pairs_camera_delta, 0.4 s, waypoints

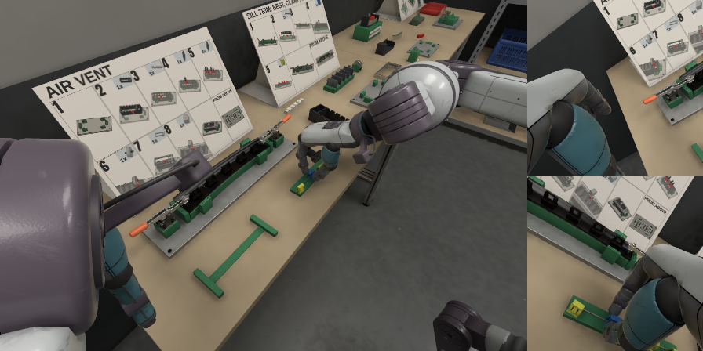R 118 -12 656, -6 66 75, -73 -55 42, 1, tips 21 42 153, 24 73 155, 9 55 93. L -186 116 319, 0 70 72, 78 45 -44, 83, tips 21 14 152, 22 -126 154, 9 -54 93. Camera 493, 0 -70 -72

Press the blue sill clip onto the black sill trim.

R: position x=+0 y=-9 z=-9 grip=-1 thumb thumb_x=+1 thumb_y=+7 thumb_z=-2 index index_x=+1 index_y=-10 index_z=-3 middle middle_x=+0 middle_y=-1 middle_z=-3 | L: position x=+0 y=+0 z=+0 grip=-1 thumb thumb_x=+0 thumb_y=+0 thumb_z=+0 index index_x=+0 index_y=-3 index_z=-1 middle middle_x=+0 middle_y=+0 middle_z=+0
